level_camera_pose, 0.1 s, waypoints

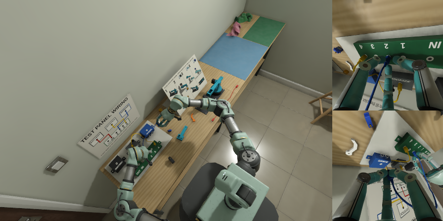R -152 1098 570, -57 79 -22, -43 -52 -74, 8, tips 0 -9 146, 7 7 147, -16 6 152. L -258 1182 388, 9 94 33, -27 34 -90, 19, tips 0 22 147, 15 -6 150, -13 -5 150. Base. Camera 2069, -9 85 52, 99 10 0
R462774392443579478457448426008t500500500i500500500m500500500 L435795347509594533473534410019t500500500i500500500m500500500 B500500500

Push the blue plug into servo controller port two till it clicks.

R458776393440578483451448431000i485498493m515498495 L435793344509594533473534410049t500516500i515489497m483489497
